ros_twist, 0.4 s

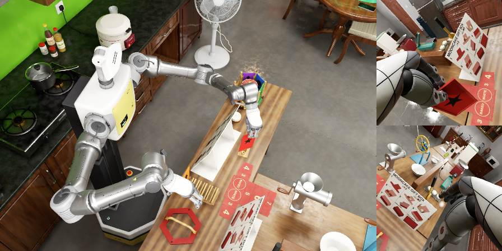R 559 -400 642, 0 0 -100, 100 0 0, 104, tips 9 -10 133, 25 112 135, 6 113 135, -11 113 131. L 748 125 434, 3 -4 -100, -59 80 -5, 0, tips 17 -42 134, 26 -58 135, 8 -57 135, -11 -46 60. Base. Camera 740 -971 1898, -17 58 -80, 95 30 1

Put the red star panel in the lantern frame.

right_twist: {linear: {x: -0.003, y: -0.004, z: 0.000}, angular: {x: 0.00, y: 0.00, z: 0.00}}
right_gripper: {position: 0.104}
right_thumb: {thumb_x: 0.000, thumb_y: 0.000, thumb_z: 0.000}
right_index: {index_x: 0.000, index_y: 0.000, index_z: 0.000}
right_middle: {middle_x: 0.000, middle_y: 0.000, middle_z: 0.000}
right_ring: {ring_x: 0.000, ring_y: 0.000, ring_z: 0.000}
left_twist: {linear: {x: -0.002, y: -0.003, z: 0.002}, angular: {x: 0.00, y: 0.00, z: 0.00}}
left_gripper: {position: 0.000}
left_thumb: {thumb_x: 0.000, thumb_y: 0.000, thumb_z: 0.000}
left_index: {index_x: 0.000, index_y: 0.000, index_z: 0.000}
left_middle: {middle_x: 0.000, middle_y: 0.000, middle_z: 0.000}
left_ring: {ring_x: 0.000, ring_y: 0.000, ring_z: 0.000}
cmd_vel: {linear: {x: 0.011, y: 0.011}, angular: {z: 0.053}}
